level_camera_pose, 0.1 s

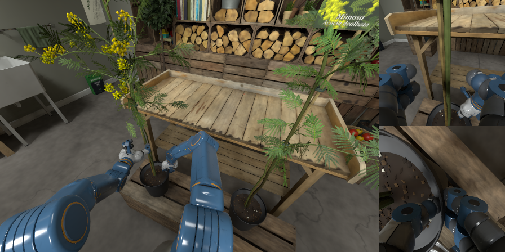R -149 901 591, -26 96 12, 94 22 28, 0, tips 0 -11 115, 16 10 120, -16 9 119. L -257 555 501, 12 18 98, 99 0 -13, 65, tips 0 45 116, 15 -43 117, -15 -43 117. Camera 1374, 0 65 76, 100 0 0
R463725398474596512594522528000t500500500i500500500m500500500 L436639375512518598599500487065t500500500i500500500m500500500

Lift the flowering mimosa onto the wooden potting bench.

R463725399474596512593522530000t500516488i499485491m501490494 L437640377510518598600500490065t500501500
